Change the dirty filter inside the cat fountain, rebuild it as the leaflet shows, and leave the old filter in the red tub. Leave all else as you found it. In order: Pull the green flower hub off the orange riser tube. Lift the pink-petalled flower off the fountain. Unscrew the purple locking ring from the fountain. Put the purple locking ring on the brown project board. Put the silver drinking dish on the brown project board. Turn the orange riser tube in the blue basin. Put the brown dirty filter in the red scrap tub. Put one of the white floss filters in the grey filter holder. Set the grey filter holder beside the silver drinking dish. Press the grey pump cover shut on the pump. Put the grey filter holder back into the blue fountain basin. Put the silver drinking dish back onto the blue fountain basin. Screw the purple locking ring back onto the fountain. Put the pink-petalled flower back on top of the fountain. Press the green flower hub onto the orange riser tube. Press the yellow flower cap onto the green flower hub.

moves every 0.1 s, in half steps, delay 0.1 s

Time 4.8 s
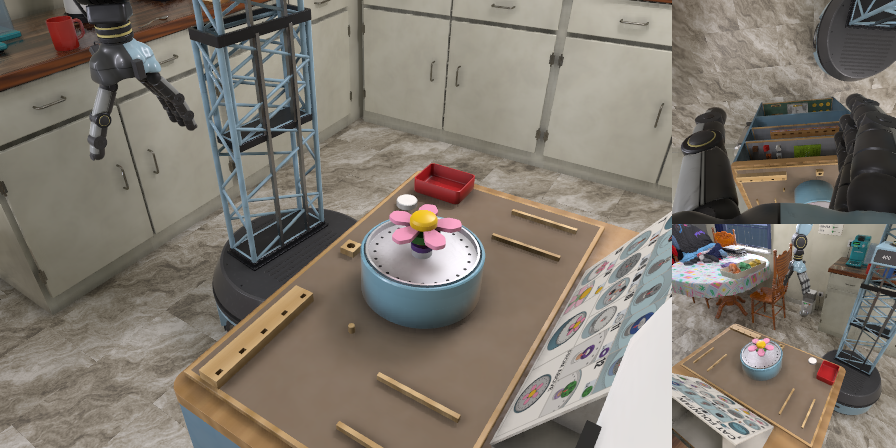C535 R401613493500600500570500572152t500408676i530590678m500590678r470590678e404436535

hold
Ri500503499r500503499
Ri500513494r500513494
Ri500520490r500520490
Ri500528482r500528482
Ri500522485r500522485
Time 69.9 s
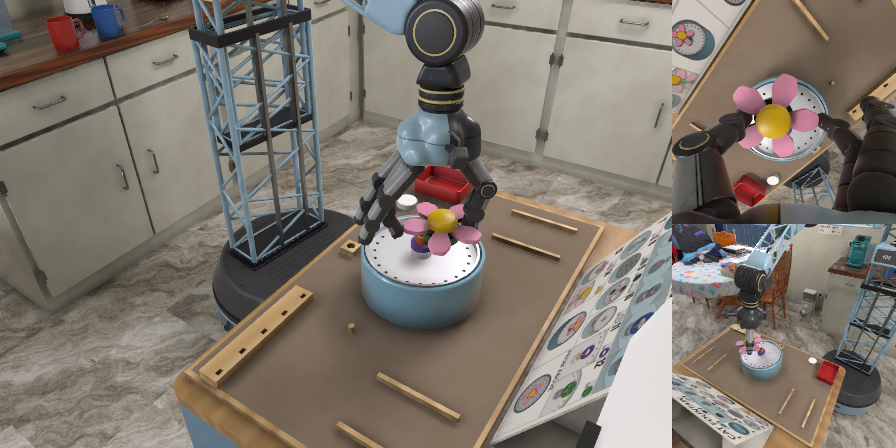C535 R531620419498599485400497493087t500444676i530605671m500554678r470605671e447502491

R498490502490500500500
R498492502490500498500
R498494500490500498500
R500494500490500500500
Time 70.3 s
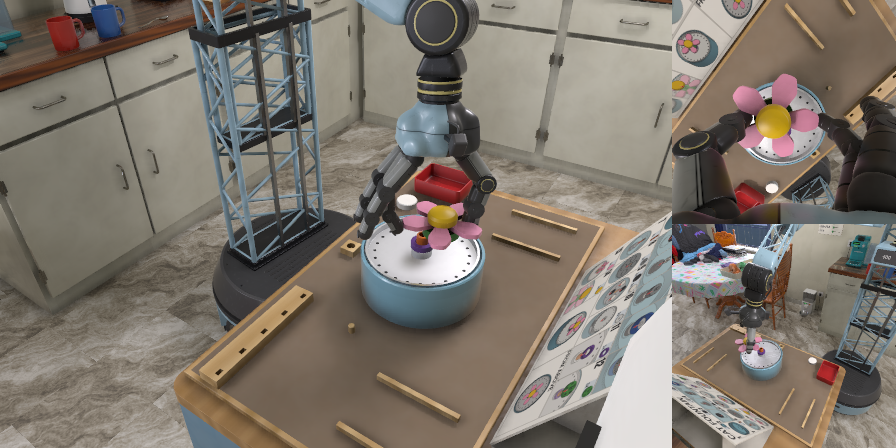C535 R530618419499598478400497493087t500444676i530605671m500554678r470605671e445499492

R502494500494500501500
R502496500496500499500
R500498500
hold
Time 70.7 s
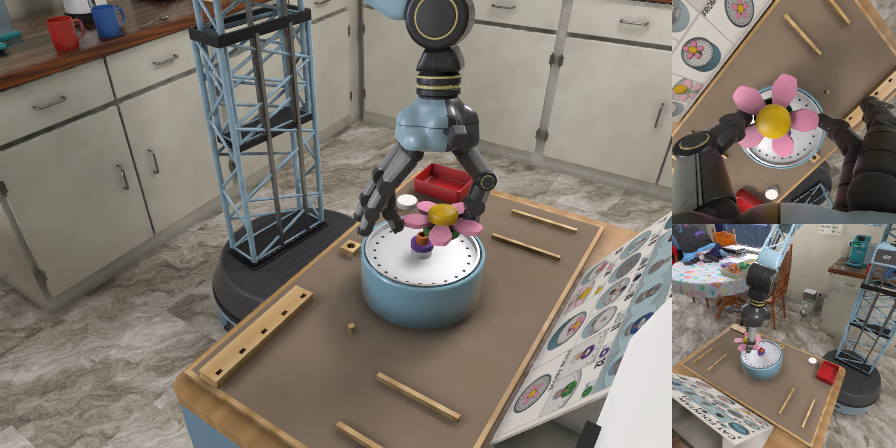C535 R531617419499596474400497493087t500444676i530605671m500554678r470605671e444497492

hold
hold
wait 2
R491500492500498500500
R480500484500496500500
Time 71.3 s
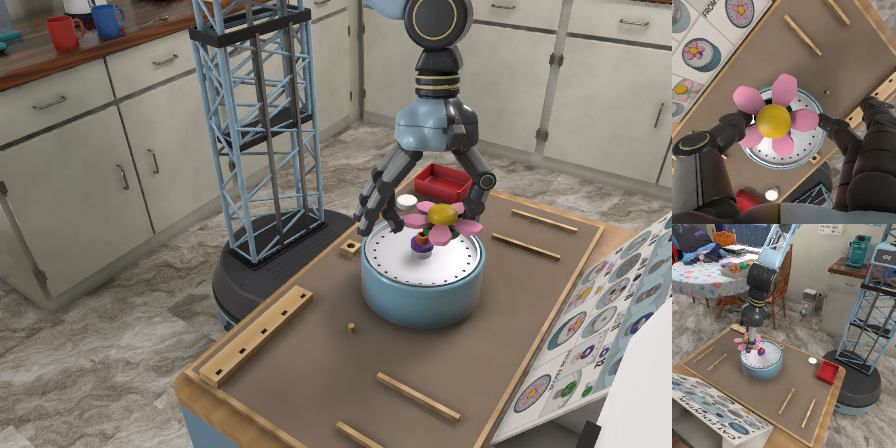C535 R530617419499596474400497493087t500444676i530605671m500554678r470605671e444497492

R471500479502494500500
R470500476502492498500
R470500474502490498500
R468500474500490498500
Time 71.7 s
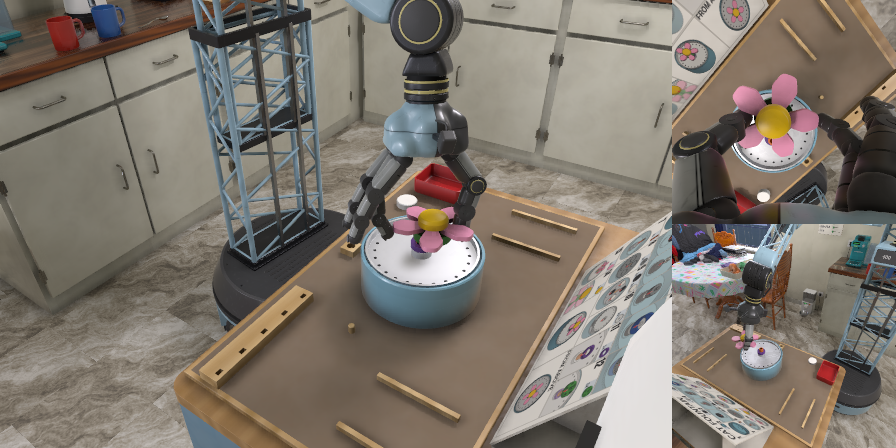C535 R525617414501597475401498488087t500444676i530605671m500554678r470605671e440499493

R466500472500490500500
R464500473502490500500
R462500471502488498500
R461502469500488498500
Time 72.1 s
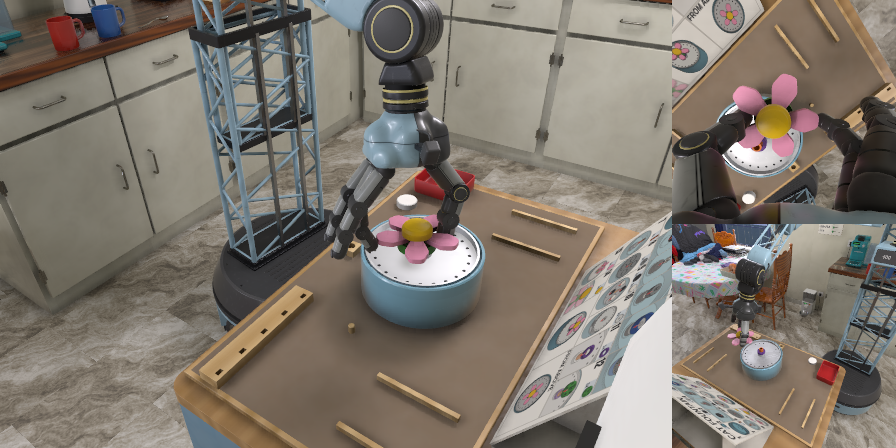C535 R518617408503597476402498481087t500444676i530605671m500554678r470605671e436501493

R461504469500488498500
R463504469502486500500
R463502469502486500500
R462502471502486498500
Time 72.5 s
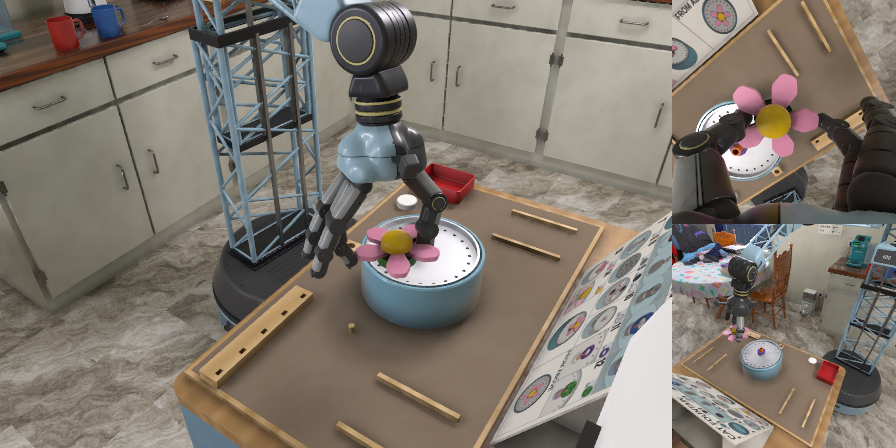C535 R510618402506597478404499471087t500444676i530605671m500554678r470605671e433505494

R462504473500486498500
R462506471500486498500
R464504471502486498500
R466506474502486498500
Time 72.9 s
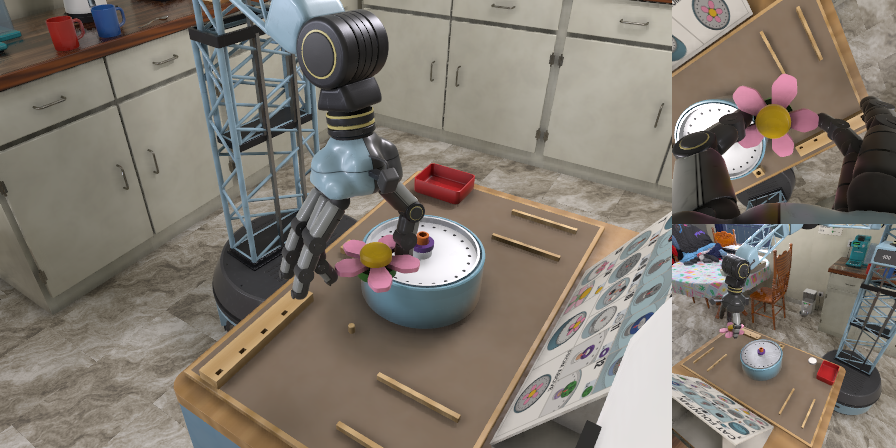C535 R503619396509597480408501462087t500444676i530605671m500554678r470605671e430510495

R468512476500488500500
R468516474500488500500
R468524474500488500500
R468534474500488500500
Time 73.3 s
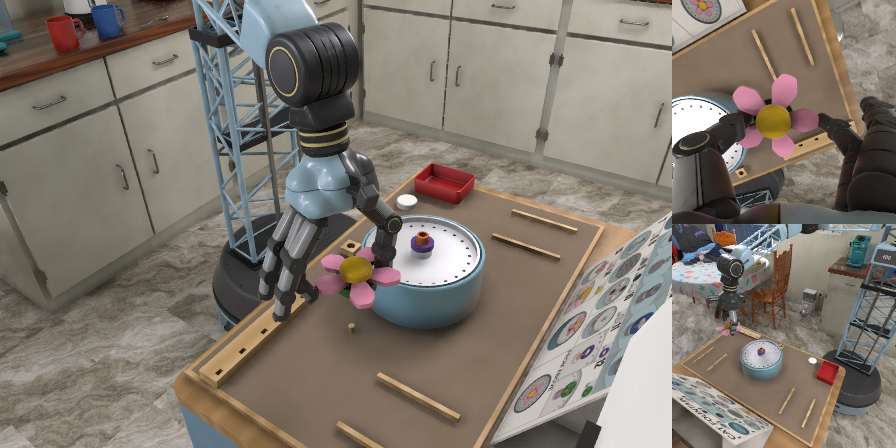C535 R496622391511598482412502453087t500444676i530605671m500554678r470605671e430516495

R470542476498490500500
R471546481498490500500
R476548486500488502500
R482548489500490502500
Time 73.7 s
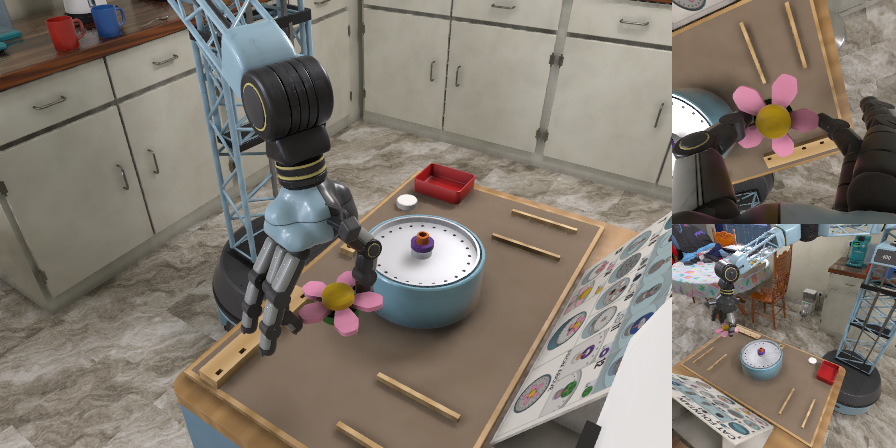C535 R490631386513598483416502446086t500444676i530605671m500554678r470605671e432525495

R491546492498492500500
R495542495498496500500
R496540497
R500538498
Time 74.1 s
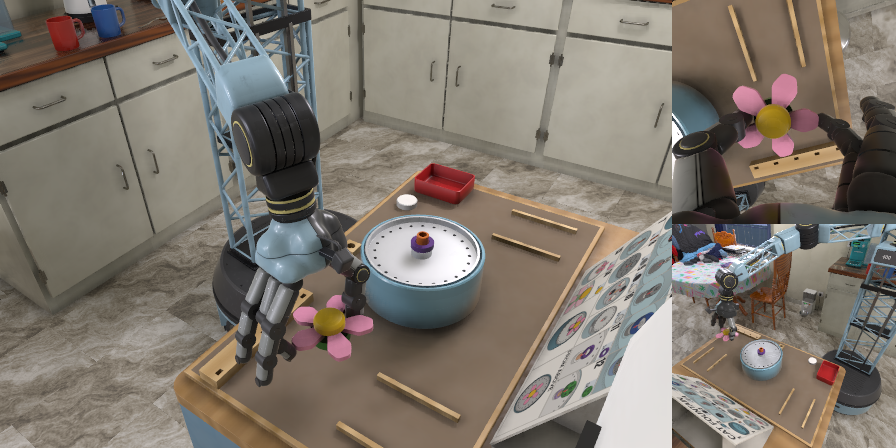C535 R488640385514598484419502442086t500444676i530605671m500554678r470605671e436532495

R500538498
R500536500
R500534500
R500532500
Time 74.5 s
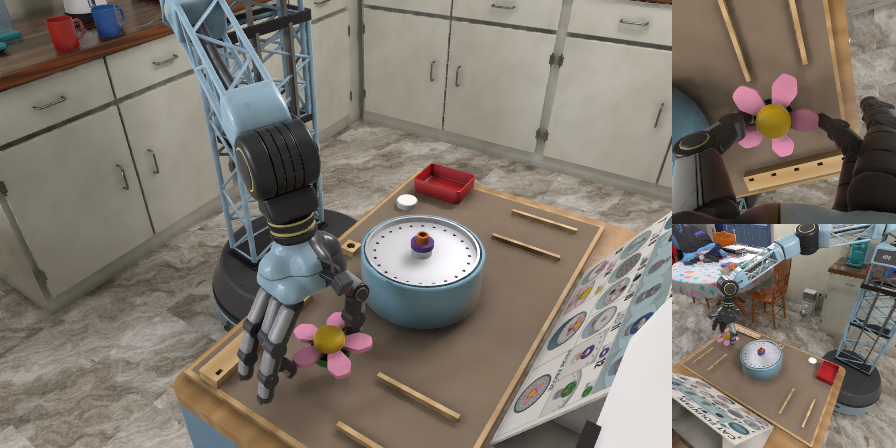C535 R488648384514598483419501442086t500444676i530605671m500554678r470605671e439537495

R500530500
R500524500
R500514502
hold
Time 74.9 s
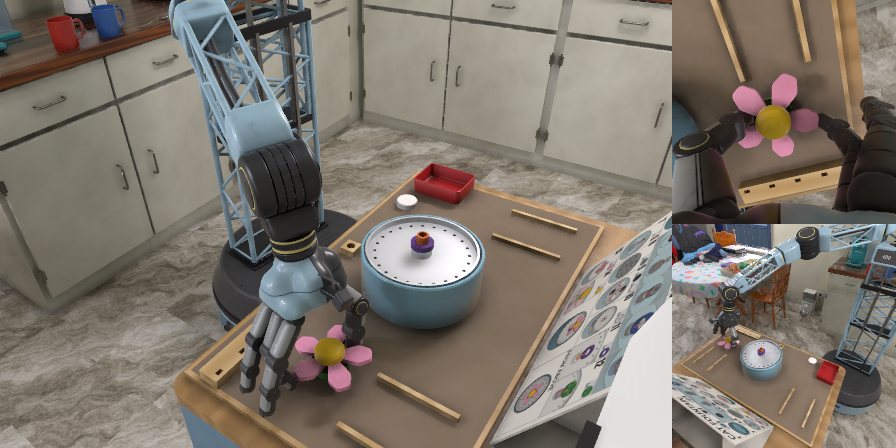C535 R488654384514598483418501442086t500444676i530605671m500554678r470605671e442541496

R500498500
R500500500500498500500
hold
hold
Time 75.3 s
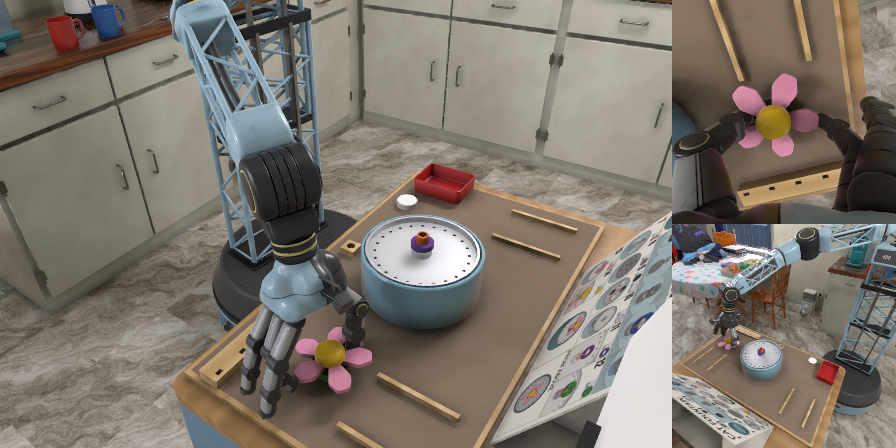C535 R488654384514598483419501441086t500444676i530605671m500554678r470605671e442541496

hold
hold
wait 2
R502502500502500502500
R502504500504500503500
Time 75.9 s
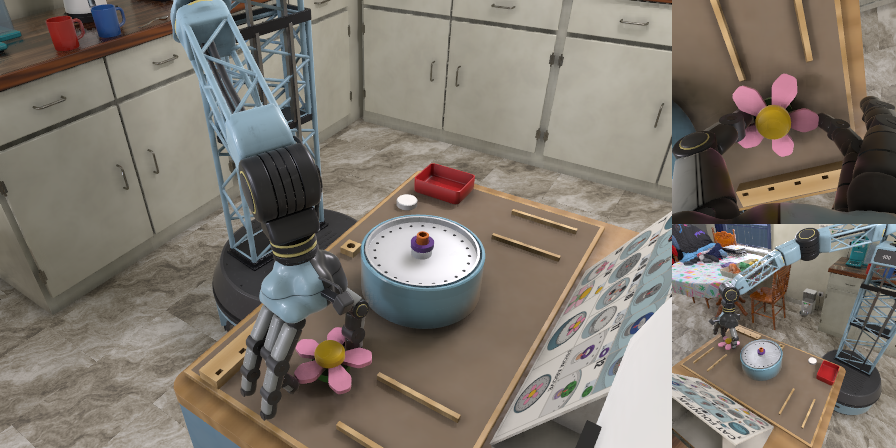C535 R488654384514598483419501441086t500444676i530605671m500554678r470605671e443541496

R502504500503500505500
R500502500503500505500
R500502500503500505500
hold
